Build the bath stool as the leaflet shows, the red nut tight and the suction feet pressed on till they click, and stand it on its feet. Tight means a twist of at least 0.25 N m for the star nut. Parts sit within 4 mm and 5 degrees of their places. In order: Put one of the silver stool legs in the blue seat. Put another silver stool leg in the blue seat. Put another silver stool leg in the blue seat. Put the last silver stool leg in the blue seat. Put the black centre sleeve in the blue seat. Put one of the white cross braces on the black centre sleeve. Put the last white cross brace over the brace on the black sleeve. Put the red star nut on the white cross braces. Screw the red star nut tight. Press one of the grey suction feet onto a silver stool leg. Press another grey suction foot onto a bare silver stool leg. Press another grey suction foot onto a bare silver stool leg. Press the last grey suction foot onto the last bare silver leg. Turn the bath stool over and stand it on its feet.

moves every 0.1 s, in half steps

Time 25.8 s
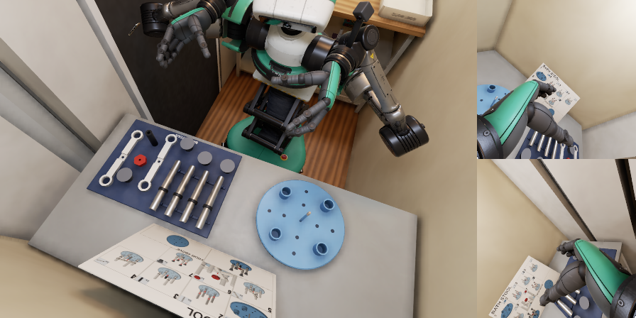C562 R471600377505526404401514499096t515488623i521606624m504606625r487607622l472604602e433630457 L530593336405524482478487597096t515512623i521394624m504394625r487393622l472396602e625639347

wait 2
Li501500500r500511501l500502501
Li502500500m501500500r500542494l502524507
Lm502500500r502564467l506554496
Lr503551448l507561468
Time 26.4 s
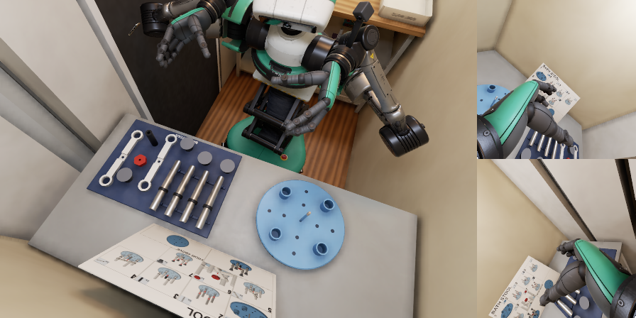C562 R471600377505526404401514499096t515488623i521606624m504606625r487607622l472604602e433630457 L529593336405524482478487597096t515512623i523395624m505394625r488437614l474423609e625639347

Li501500500l505539455
Lr501504479l501511465
Ll500499483
Lr500500495
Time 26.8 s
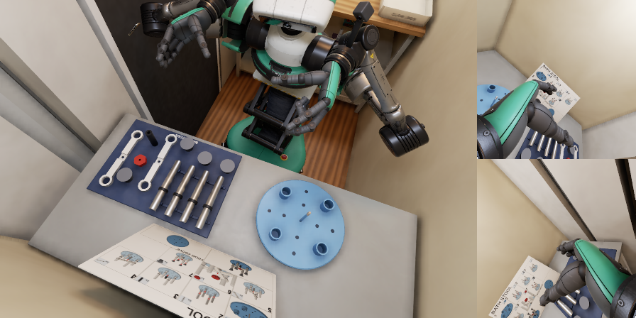C562 R471600377505526404401514499096t515488623i521606624m504606625r487607622l472604602e433630457 L530593336405524482478487597096t515512623i524395624m506394625r490461571l478461563e625639347

hold
Ri501500500r500489501l500498501 Lr500499497
Ri502500500m501500500r500458494l502476507
Rm502500500r502437467l506446496
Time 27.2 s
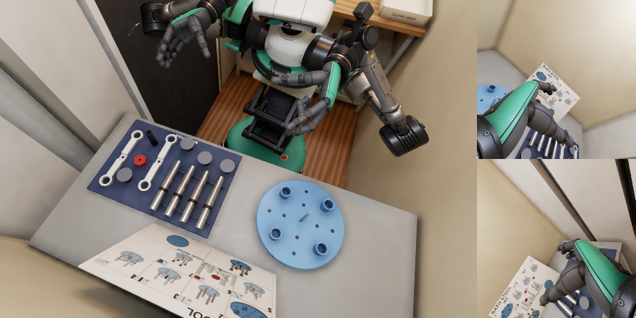C562 R471600377505526404401514499096t515488623i522605624m504606625r487591622l472598605e433630457 L529593336405524482478487597096t515512623i524395624m506394625r490460566l478461560e625639347

Rr503449447l507439468
Ri501500500r502476456l505461455
Rr501496479l501489465
Rl500501483
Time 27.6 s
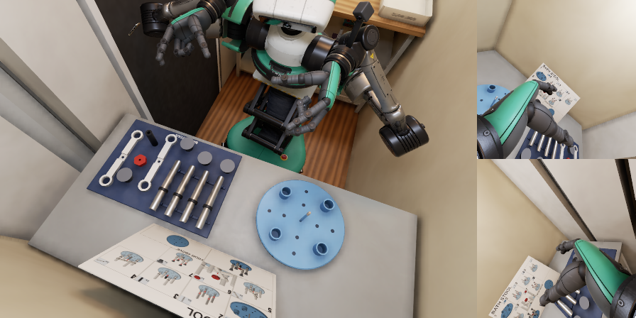C562 R471600377505526404401514499096t515488623i524605624m506606625r490539571l479538566e433630457 L530593336405524482478487597096t515512623i524395624m506394625r490460566l478461560e625639347

Rr500500498
Rr500501496l501500497
L500504500500502497500
Rr500500498 L498510499500504497500
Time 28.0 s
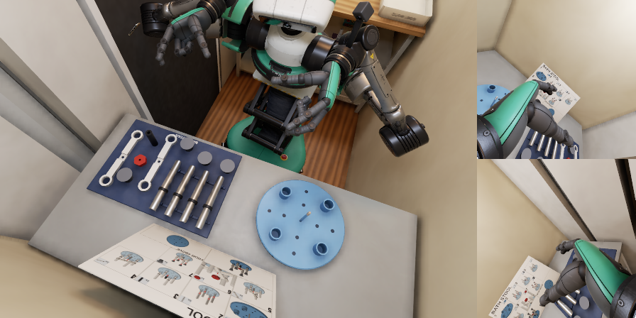C562 R471600377505526404401514499096t515488623i524605624m506606625r490540567l479539560e433630457 L529593336405525482478487597096t515512623i524395624m506394625r490460566l478461560e625639347

Rr500500499 L497516497500506494500e500516500
L495522496499510492500e500522500
L495530493499514489500e505526504
L495536493499516486500e506530505
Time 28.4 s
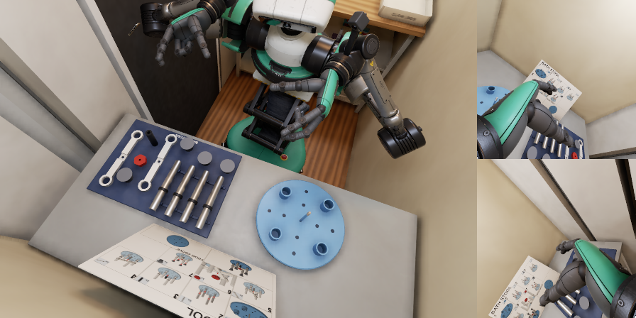C562 R471600377505526404401514499096t515488623i524605624m506606625r490540566l479539560e433630457 L528599336405530489485489598096t515512623i524395624m506394625r490460566l478461560e626643347

R502498501 L497540495497518485500e508534506
L500546494497520485500e511540509
L501552493497522485500e514544512
L502554494494524485500e516546516
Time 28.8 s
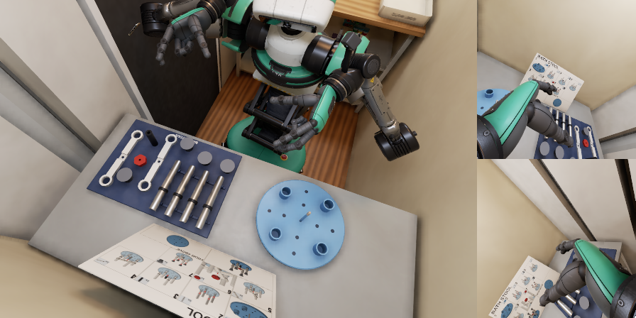C562 R471600377505526404401514499096t515488623i524605624m506606625r490540566l479539560e433630457 L528609335409540502498492600096t515512623i524395624m506394625r490460566l478461560e628651349

L505558494492526485500e517548520
L507560495492526485500e522548524
L511562496490526487500e524548528
L515562494489528488500e527546533
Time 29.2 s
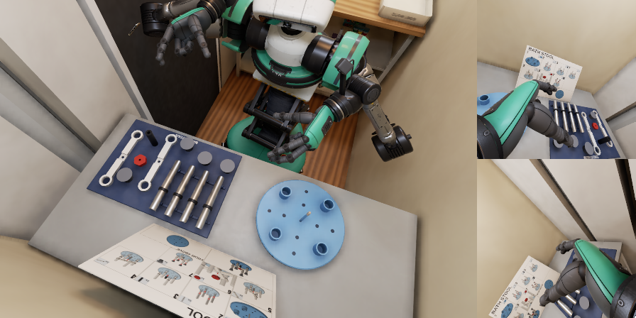C562 R471600377505526404401514499096t515488623i524605624m506606625r490540566l479539560e433630457 L530622334415550516517497598096t515512623i524395624m506394625r490460566l478461560e632661354

L518564494488528490500e530544536
L522564495485526493500e532540540
L527564496482524493500
L528562495481522492500
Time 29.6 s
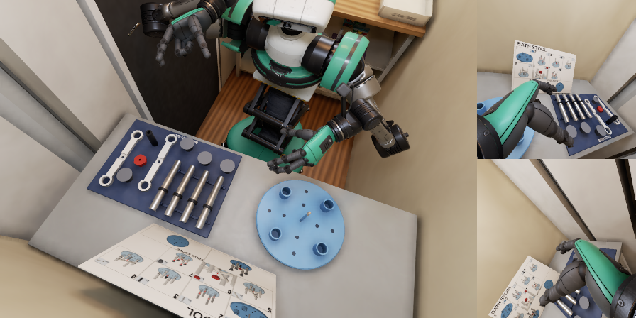C562 R471600377505526404401514499096t515488623i524605624m506606625r490540566l479539560e433630457 L535636333422557527536506593096t515512623i524395624m506394625r490460566l478461560e639671363

L529560496480522493500e535524548
L532558496481520495500e538516551
L535556496478516495500e538512551
L535554496477514496500e537508549
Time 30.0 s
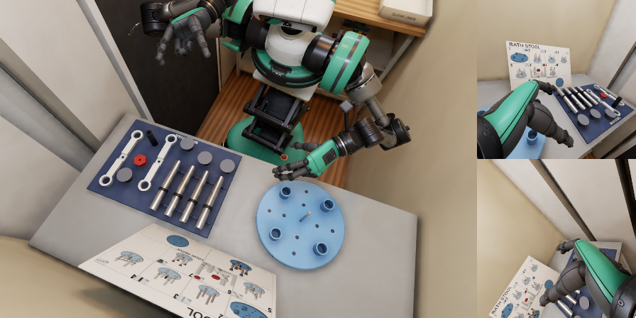C562 R471600377505526404401514499096t515488623i524605624m506606625r490540566l479539560e433630457 L542649332429564528550518585096t515512623i524395624m506394625r490460566l478461560e647675373

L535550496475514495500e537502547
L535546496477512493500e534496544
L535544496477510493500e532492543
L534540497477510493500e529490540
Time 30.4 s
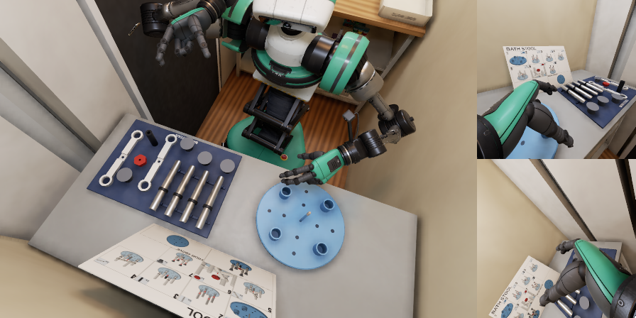C562 R471600377505526404401514499096t515488623i524605624m506606625r490540566l479539560e433630457 L550659331433571522558531576096t515512623i524395624m506394625r490460566l478461560e655675383

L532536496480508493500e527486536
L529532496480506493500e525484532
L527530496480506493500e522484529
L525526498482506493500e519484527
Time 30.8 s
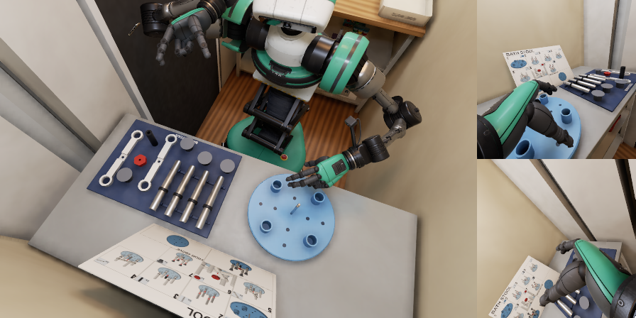C562 R471600377505526404401514499096t515488623i524605624m506606625r490540566l479539560e433630457 L556667330437577514563540567096t515512623i524395624m506394625r490460566l478461560e660672390

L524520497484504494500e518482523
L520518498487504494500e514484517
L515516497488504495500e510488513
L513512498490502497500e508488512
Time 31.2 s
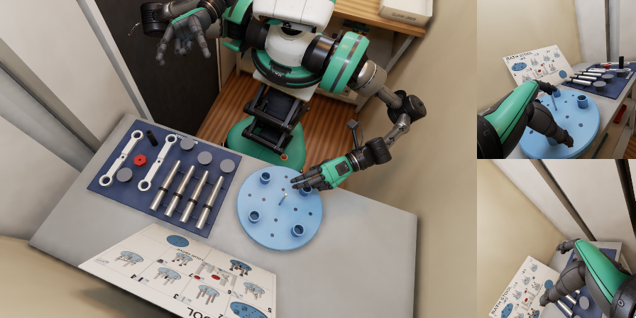C562 R471600377505526404401514499096t515488623i524605624m506606625r490540566l479539560e433630457 L561671329441580507566544560096t515512623i524395624m506394625r490460566l478461560e663669395

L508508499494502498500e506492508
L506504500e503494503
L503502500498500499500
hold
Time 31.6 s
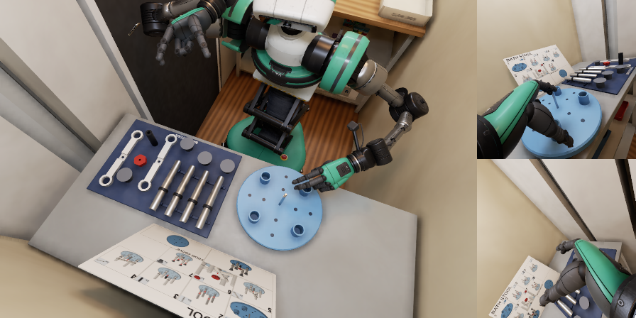C562 R471600377505526404401514499096t515488623i524605624m506606625r490540566l479539560e433630457 L562672328442581505567545559096t515512623i524395624m506394625r490460566l478461560e664668396

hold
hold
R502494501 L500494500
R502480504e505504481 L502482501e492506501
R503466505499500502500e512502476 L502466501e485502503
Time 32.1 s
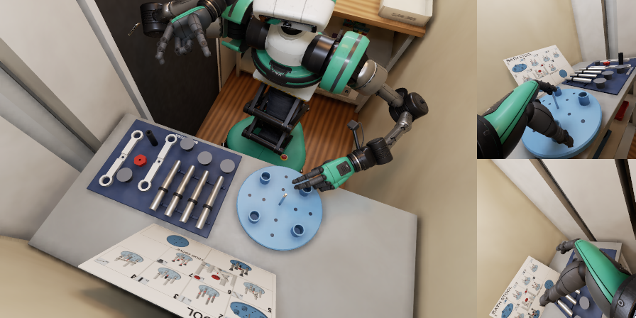C562 R471598377505526404401514499096t515488623i524605624m506606625r490540566l479539560e433630455 L562671328442581505567545559096t515512623i524395624m506394625r490460566l478461560e663669396

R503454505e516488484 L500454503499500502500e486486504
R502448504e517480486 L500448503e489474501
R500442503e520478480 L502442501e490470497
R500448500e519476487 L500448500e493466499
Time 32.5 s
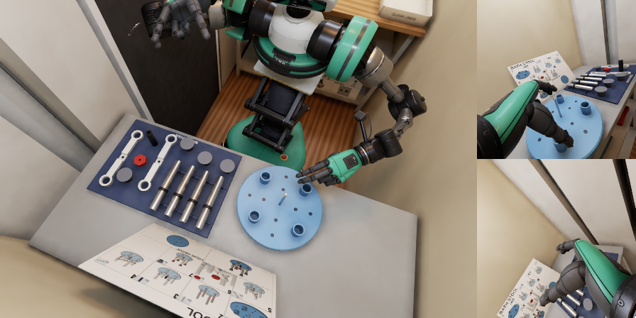C562 R472586378505526403401513498096t515488623i524605624m506606625r490540566l479539560e437626451 L562659329441581504567546558096t515512623i524395624m506394625r490460566l478461560e661664396

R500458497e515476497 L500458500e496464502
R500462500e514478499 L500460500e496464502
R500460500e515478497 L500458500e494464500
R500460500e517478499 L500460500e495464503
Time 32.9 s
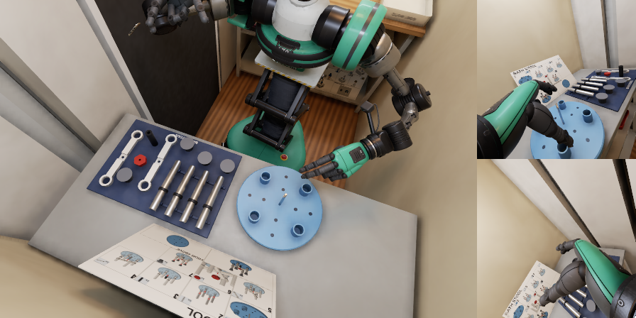C562 R472577378505526404401513498096t515488623i524605624m506606625r490540566l479539560e441621450 L562650329441581505567546558096t515512623i524395624m506394625r490460566l478461560e659656396

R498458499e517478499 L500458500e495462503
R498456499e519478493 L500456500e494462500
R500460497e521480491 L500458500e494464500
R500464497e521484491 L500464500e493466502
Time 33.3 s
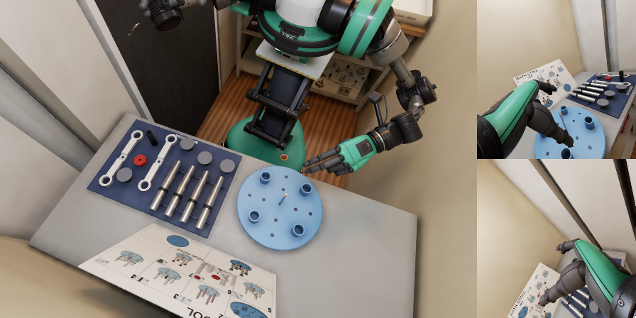C562 R472568378505526403401513498096t515488623i524605624m506606625r490540566l479539560e445616449 L562641329441581505567546558096t515512623i524395624m506394625r490460566l478461560e658648396

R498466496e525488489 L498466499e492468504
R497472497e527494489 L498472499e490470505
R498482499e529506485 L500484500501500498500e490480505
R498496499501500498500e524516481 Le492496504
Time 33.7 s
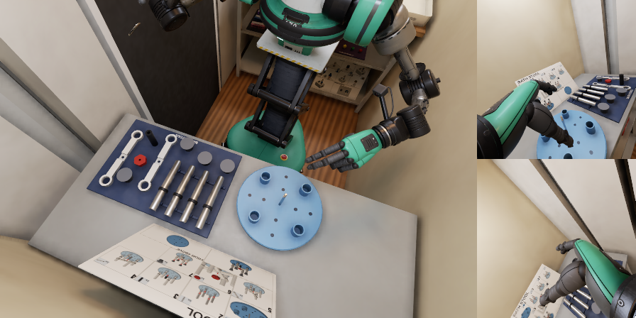C562 R471562377505526404401513498096t515488623i524605624m506606625r490540566l479539560e450615447 L562635329441581505567545558096t515512623i524395624m506394625r490460566l478461560e656642397

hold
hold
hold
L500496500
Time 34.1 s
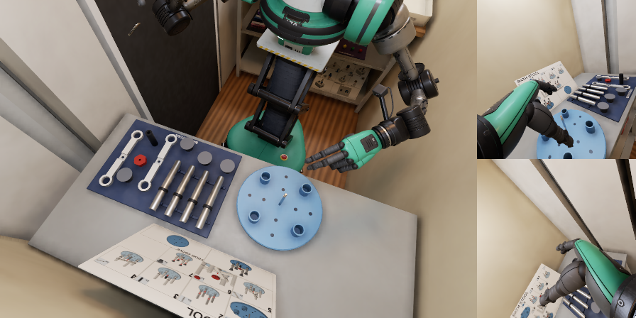C562 R471563377506527404401514498096t515488623i524605624m506606625r490540566l479539560e451617445 L562636328442581505568545558096t515512623i524395624m506394625r490460566l478461560e656643397

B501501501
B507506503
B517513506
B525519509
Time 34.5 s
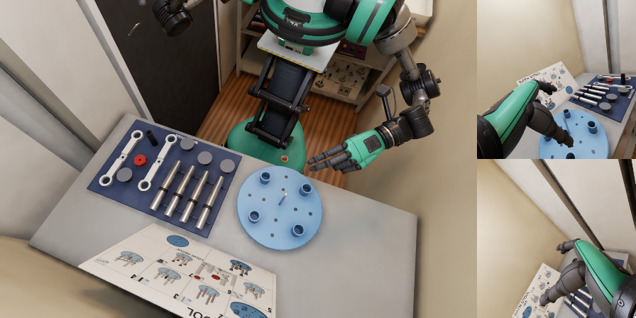C562 R472562374506526404401514497096t515488623i524605624m506606625r490540566l479539560e452617440 L564634326442581504567545559096t515512623i524395624m506394625r490460566l478461560e657643394

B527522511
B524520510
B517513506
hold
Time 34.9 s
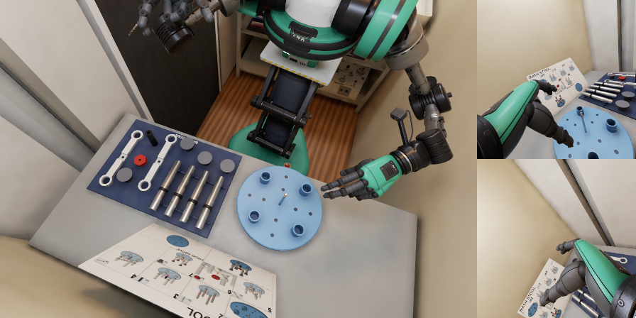C562 R478563355509527404401514495096t515488623i524605624m506606625r490540566l479539560e455617424 L570636310441581504565545561096t515512623i524395624m506394625r490460566l478461560e661643384

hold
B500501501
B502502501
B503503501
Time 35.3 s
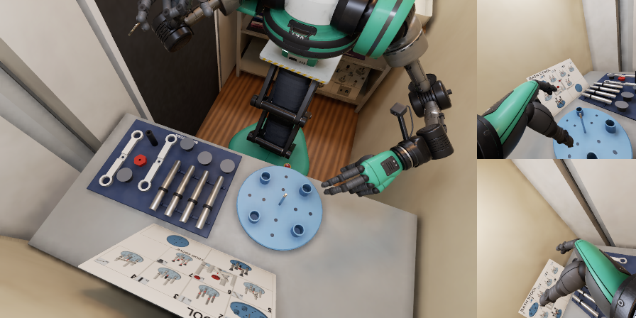C562 R477563358509526404401514494096t515488623i524605624m506606625r490540566l479539560e455617424 L570635312442581503565545561096t515512623i524395624m506394625r490460566l478461560e661643383

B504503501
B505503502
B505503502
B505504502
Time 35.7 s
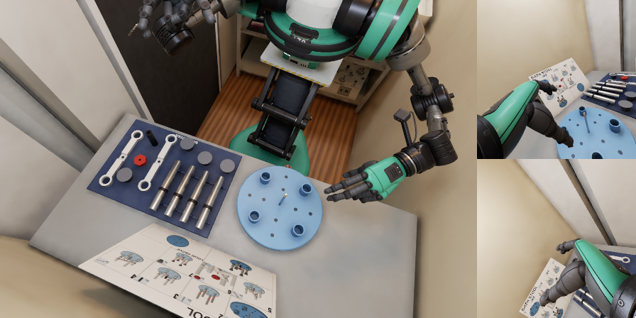C562 R478563354510526404401514494096t515488623i524605624m506606625r490540566l479539560e455617421 L571635309441581503565545561096t515512623i524395624m506394625r490460566l478461560e662643381

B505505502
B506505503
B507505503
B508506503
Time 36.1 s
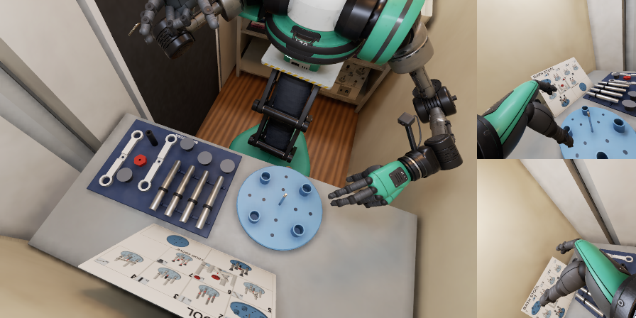C562 R480563350510526404401514493096t515488623i524605624m506606625r490540566l479539560e456617417 L573635305441581502564545562096t515512623i524395624m506394625r490460566l478461560e663643379

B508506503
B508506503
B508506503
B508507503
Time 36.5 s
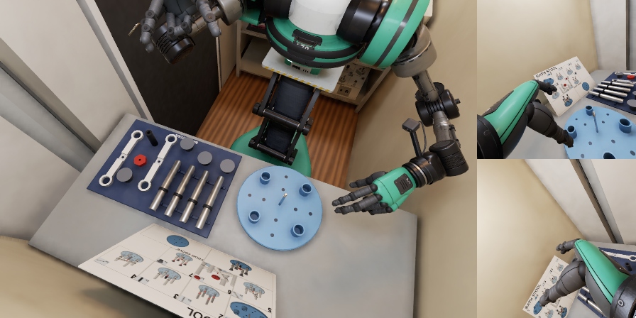C562 R481563345511526404401514492096t515488623i524605624m506606625r490540566l479539560e457617411 L575635301441581502564545562096t515512623i524395624m506394625r490460566l478461560e664643376

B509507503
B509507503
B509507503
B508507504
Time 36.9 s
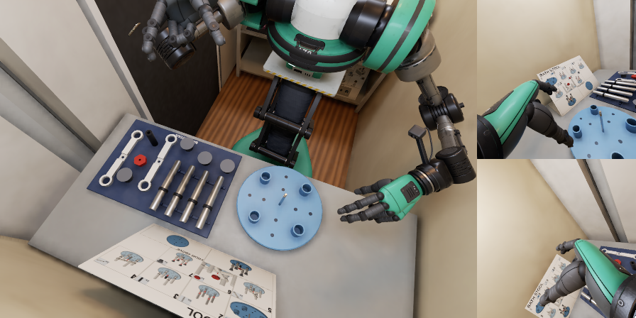C562 R483563339512526404401514492096t515488623i524605624m506606625r490540566l479539560e458617406 L577635297441581501563545563096t515512623i524395624m506394625r490460566l478461560e666643372

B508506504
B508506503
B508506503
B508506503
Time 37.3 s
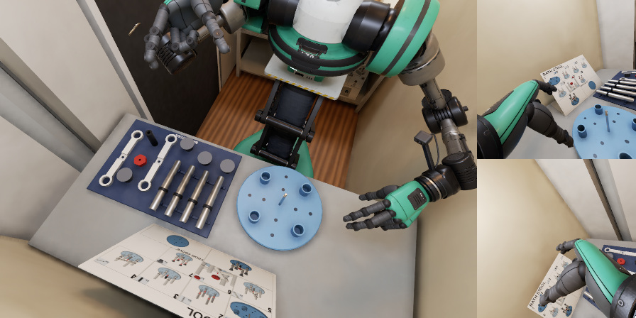C562 R485563334513526404401514490096t515488623i524605624m506606625r490540566l479539560e459617400 L579635293441581500563545564096t515512623i524395624m506394625r490460566l478461560e667643368

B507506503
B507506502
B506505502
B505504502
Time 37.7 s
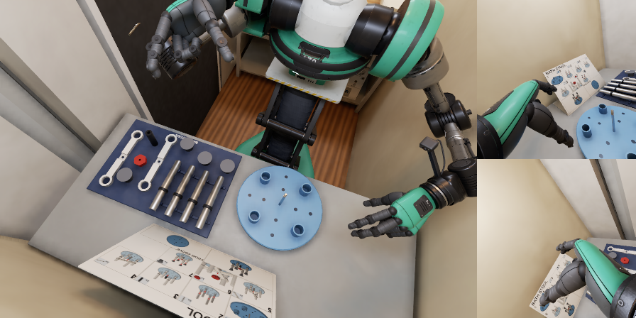C562 R486563329514526405402514490096t515488623i524605624m506606625r490540566l479539560e461617396 L581635289441581500562545564096t515512623i524395624m506394625r490460566l478461560e668643365

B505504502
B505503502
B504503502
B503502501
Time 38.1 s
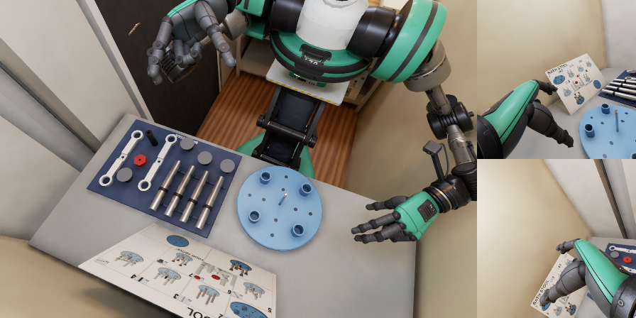C562 R487563327514526405402514489096t515488623i524605624m506606625r490540566l479539560e461617393 L582635286441581500562545564096t515512623i524395624m506394625r490460566l478461560e669643364

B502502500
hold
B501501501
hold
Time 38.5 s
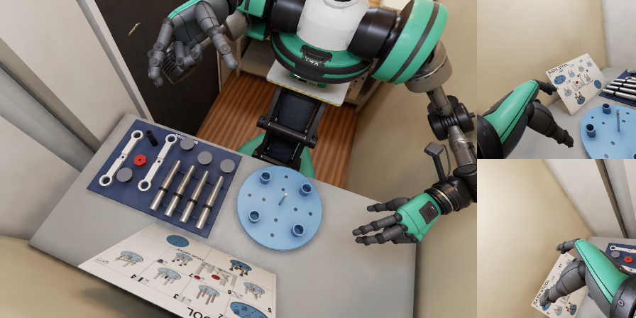C562 R488563326514526405402514489096t515488623i524605624m506606625r490540566l479539560e461617392 L583635286441581500562545564096t515512623i524395624m506394625r490460566l478461560e669643363

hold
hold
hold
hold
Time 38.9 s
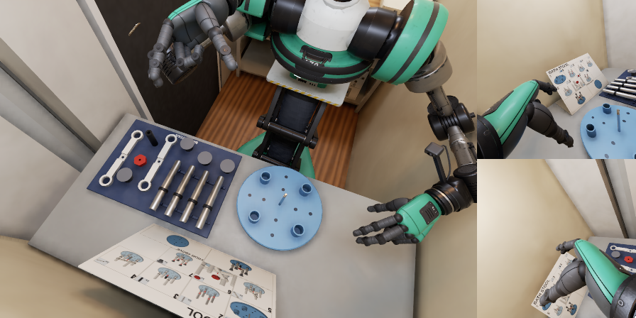C562 R488563326514526405402514489096t515488623i524605624m506606625r490540566l479539560e462617391 L583635286441581500562545565096t515512623i524395624m506394625r490460566l478461560e670643363

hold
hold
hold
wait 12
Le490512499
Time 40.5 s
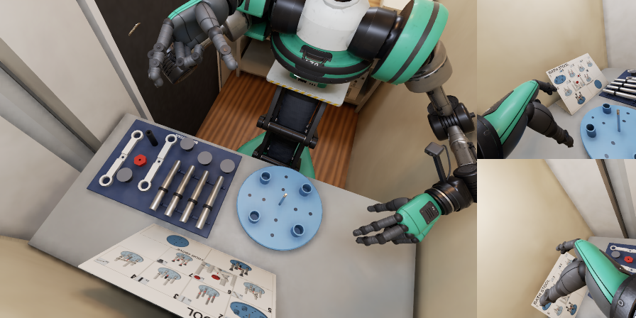C562 R488563326514526405402514489096t515488623i524605624m506606625r490540566l479539560e462617391 L583635286441581500562545565096t515512623i524395624m506394625r490460566l478461560e670643363

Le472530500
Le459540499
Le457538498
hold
